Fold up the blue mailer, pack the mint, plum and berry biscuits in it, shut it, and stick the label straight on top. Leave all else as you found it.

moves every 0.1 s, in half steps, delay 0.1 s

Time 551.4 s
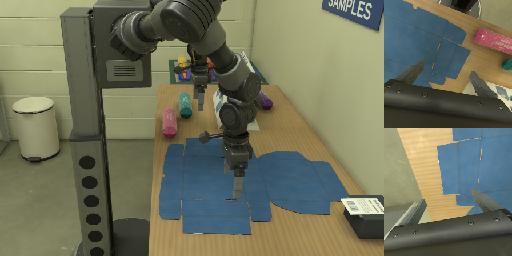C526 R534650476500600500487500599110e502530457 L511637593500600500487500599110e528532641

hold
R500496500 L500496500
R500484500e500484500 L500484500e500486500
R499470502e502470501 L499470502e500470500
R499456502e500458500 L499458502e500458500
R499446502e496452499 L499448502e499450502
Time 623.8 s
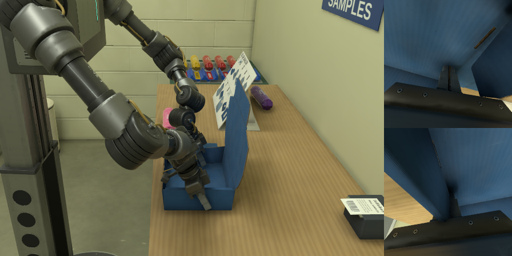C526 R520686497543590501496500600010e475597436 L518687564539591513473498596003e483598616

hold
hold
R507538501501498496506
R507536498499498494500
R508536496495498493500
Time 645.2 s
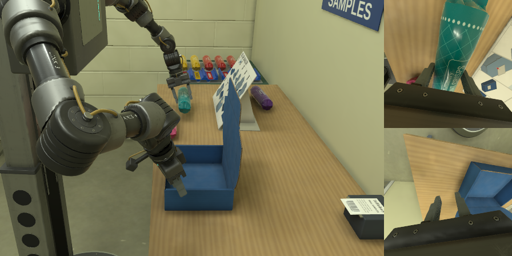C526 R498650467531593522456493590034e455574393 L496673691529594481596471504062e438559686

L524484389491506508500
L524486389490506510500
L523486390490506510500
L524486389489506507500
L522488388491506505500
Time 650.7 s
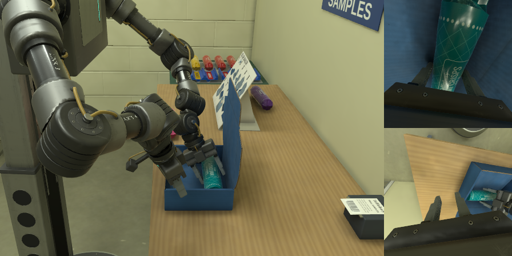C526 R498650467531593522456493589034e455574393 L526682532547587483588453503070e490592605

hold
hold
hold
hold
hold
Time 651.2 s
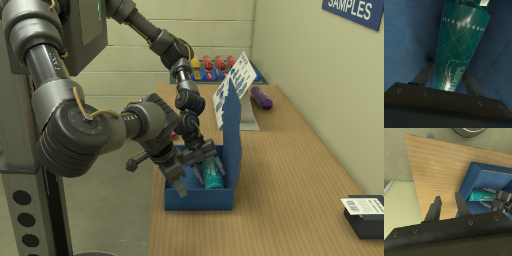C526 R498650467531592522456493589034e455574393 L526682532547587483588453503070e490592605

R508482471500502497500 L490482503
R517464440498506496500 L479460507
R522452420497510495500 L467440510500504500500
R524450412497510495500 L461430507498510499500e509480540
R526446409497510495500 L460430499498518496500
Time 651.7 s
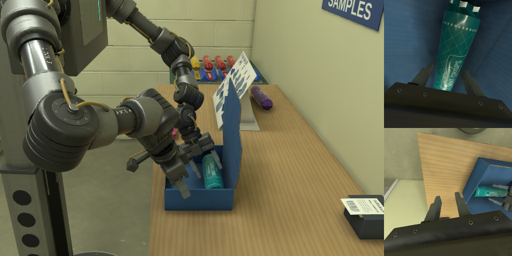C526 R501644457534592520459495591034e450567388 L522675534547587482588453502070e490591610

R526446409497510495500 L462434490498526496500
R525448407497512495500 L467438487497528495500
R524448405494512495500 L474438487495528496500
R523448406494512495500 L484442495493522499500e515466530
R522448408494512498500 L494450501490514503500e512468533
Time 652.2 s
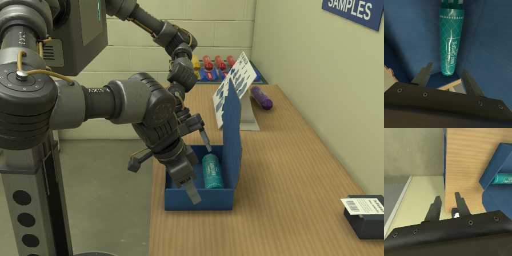C526 R508630432540591513469500595034e439552379 L512657532545584470585449485070e493585618

R523448406493512499500 L498470503493508502500e506480525
R523448406491512498500 L499490502e503494510
R519450408491512498500 Le500498503
R518452410493512499500
R515458423493512499500
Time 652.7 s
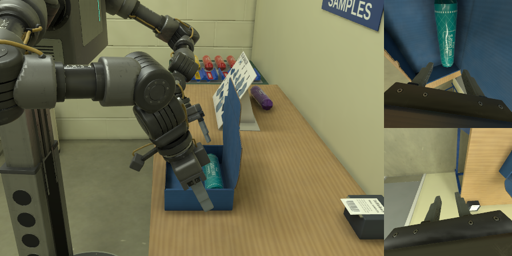C526 R513616407542591503479507598034e432543375 L511650532542583463584449481070e495580622

R511468440494510501500 L500500500
R508480468
R503494490
hold
hold
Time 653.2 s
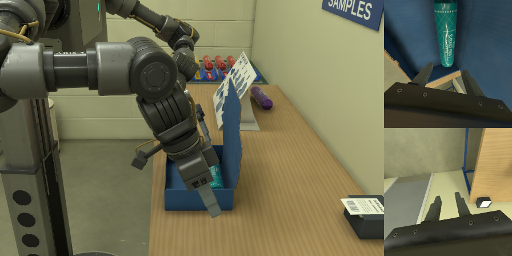C526 R516609394542591497485510598034e431540375 L512650532542583463584449481070e495580622

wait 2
B500500501
B500500505
B500500512
B501500520
B501500526
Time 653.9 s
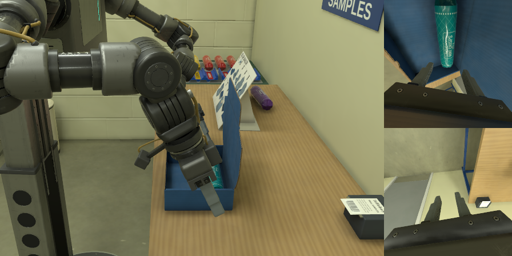C526 R518609396542591497484510598034e433540375 L512650534542583464584449483070e494580624

R503498502 L500500503 B501500532
B501500538
R500498503 B501500544
R500500503 L499500502 B501500549
B501500555
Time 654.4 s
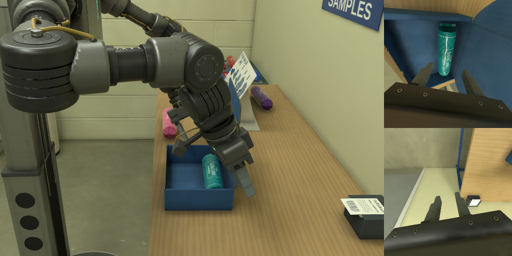C526 R535609412542591503472510595034e453540381 L511650548547583470586449493070e482580635

L500500503 B501500560
L500500503 B501500564
L500500503498498499500 B502500569
R499498502 B502500573
R500498503 L499500502500500500500 B502500577
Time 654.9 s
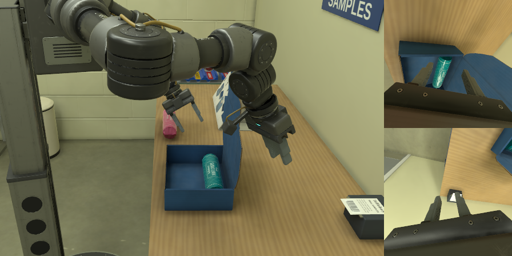C526 R560609447541591512451510586034e487540398 L505650574553583481585449513070e457580652

B502500578
B502500581
B502500584
B502500585
B502500586
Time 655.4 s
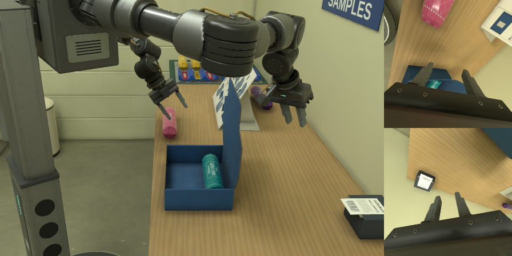C526 R579609499535591523428510568034e524540430 L490650604556583497577449538070e421580664

R499500502 B502500587
B502500587
B502500585
B502500584
R498498499 B502500584
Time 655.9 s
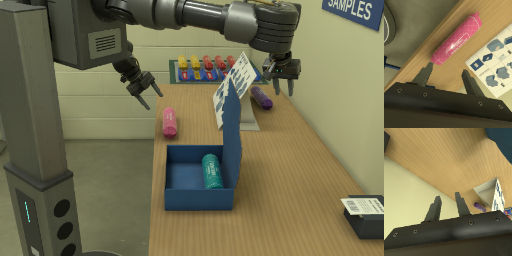C526 R582609558526591533410511542034e551540476 L464650630554583515561449560070e379580665

B502500582
B502500578
B502500576
B502500571
B502500569
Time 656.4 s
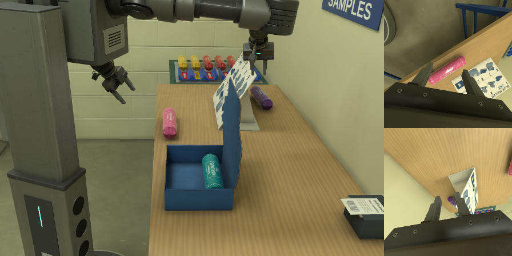C526 R567609612515591539401511513034e562540524 L433650645547583530541449576070e342580654

R500500497 B502500564
B501500560
B501500554
R501498498 L501500498 B501500549
R502498497 B501500544
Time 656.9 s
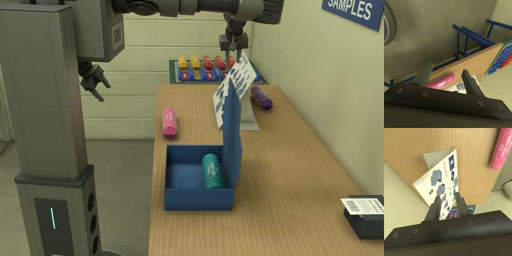C526 R545609649505591542401511490034e561540562 L407650650539583540522449583070e316580638

B501500537
B501500531
B501500525
R501500498 B501500519
L501498498 B500500512
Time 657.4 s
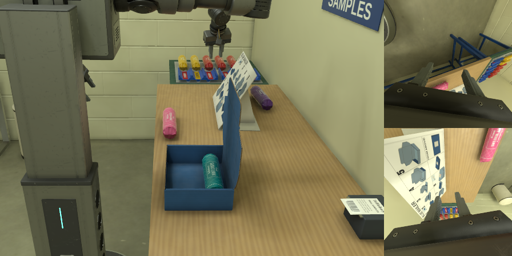C526 R529609667500591542403511477034e556540584 L392650650533583545511449585070e304580626

R502500497 L503498500
B503500500
L501500498 B510500496
B518500493
B525500489
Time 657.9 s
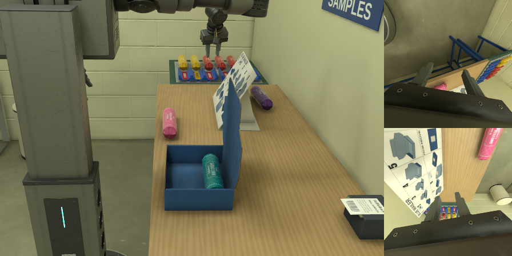C526 R527609670499590543404511475034e555540588 L390649651532583546509449585070e302580626

B533500487
B540500484
B547499481
B553499477
B557499477
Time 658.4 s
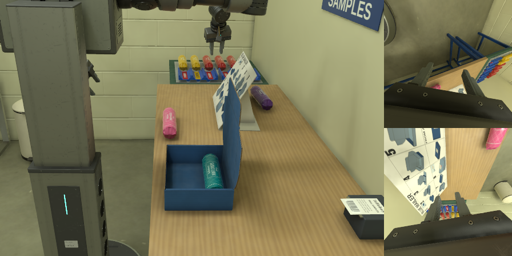C526 R533609682501591542403511480034e557540598 L395650671535583544514449585070e306580650

B562499476
R500502503 B566498473
B569498471
L503500500 B572498471
B571498473
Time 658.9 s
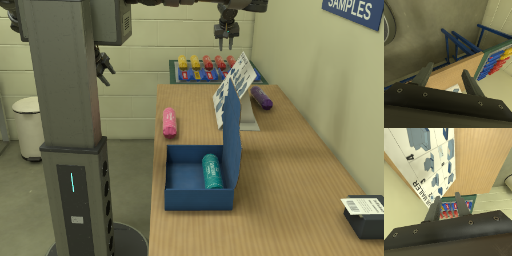C526 R545609702506591542401511490034e561540616 L407650705539583540522449583070e317580693

B573498471
B572498471
B571498471
B567498473
L500498497 B565498474
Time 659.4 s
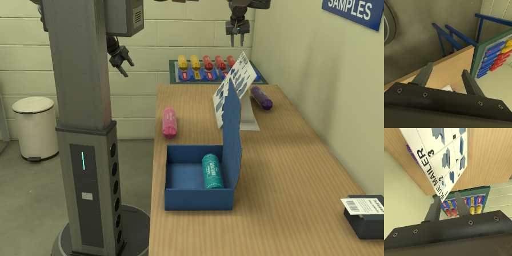C526 R561609725510591541401511501034e567540637 L424650742543583536531449580070e333580739

B561499476
B555499479
B550499480
B544499481
R498498496 L498498496 B537499485
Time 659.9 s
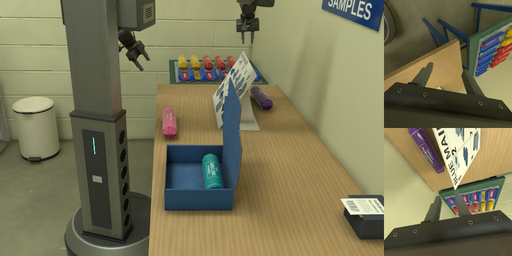C526 R576609742513591540401511509034e574540653 L441650770546583532538449577070e350580775

B529499489
B522500492
B514500496
R497496498
hold
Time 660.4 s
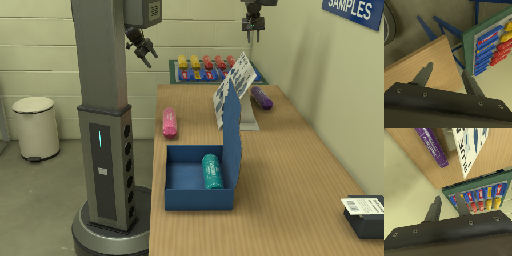C526 R584609749515591539401510513034e578540661 L450650783547583530541449576070e359580792

hold
hold
hold
hold
hold
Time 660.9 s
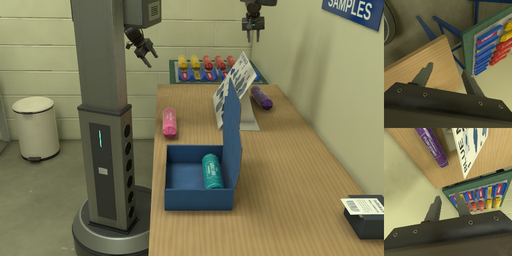C526 R584609748515591540401511513034e578540661 L450650783547583530541449576070e359580792

hold
L498498499
hold
hold
R521526496499500504540
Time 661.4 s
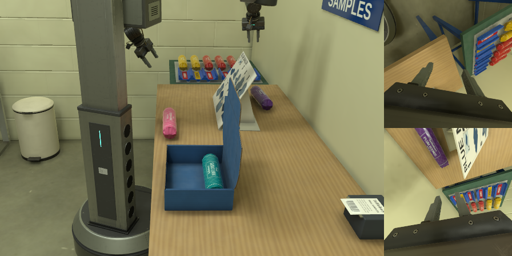C526 R584609748515591540401511513034e578540661 L450650783547583530541449576070e359580792

R543552491497498510540
R557572486496498512540
R558582485497496513540
R551592484499494512539
R541598484498492509500
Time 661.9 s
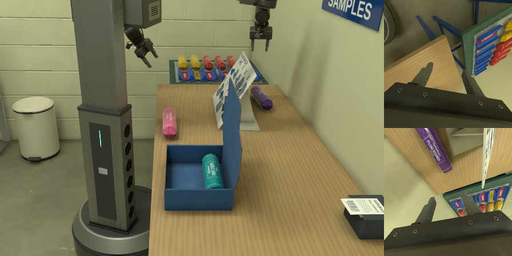C526 R594623746507592538401502511067e578543662 L450650783547583530541449576070e359580792

R523598487499490507500
R510600487499488507500
R501602486501486506500
R494604485502484504500
R491592485502486501500
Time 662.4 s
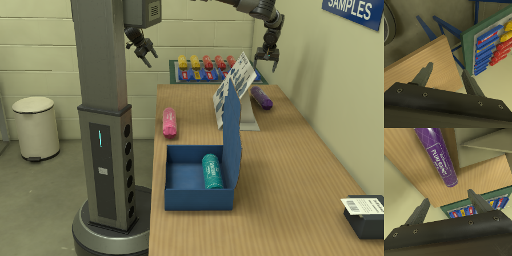C526 R600649743495593537400494501092e576555669 L450650783547583530541449576070e359580792

R493572487503490500500
R495540491
hold
hold
hold
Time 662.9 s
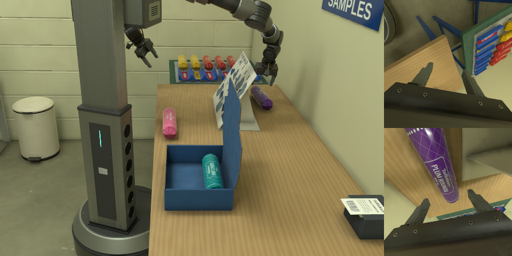C526 R598665740491592538400494493092e574564673 L450650783547583530541449576070e359580792

R502500501
hold
R501508496499494502500
R501522486499486502500
R500540480500484503500
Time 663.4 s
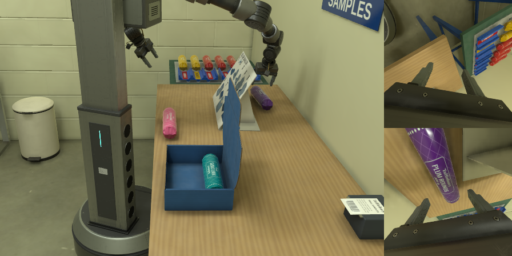C526 R599665740491592538401493492092e573564673 L450650783547583530541449576070e359580792

R500554477500488500500
R500554480500494500500
R500550484
R499540489
R497532490
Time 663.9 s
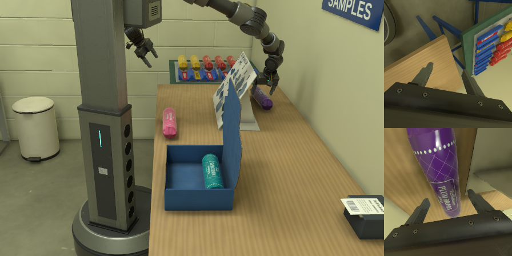C526 R599678735486592537402492483092e570573679 L450650783547583530541449576070e359580792

R499522494
hold
R500502500
hold
R498498499500500500463
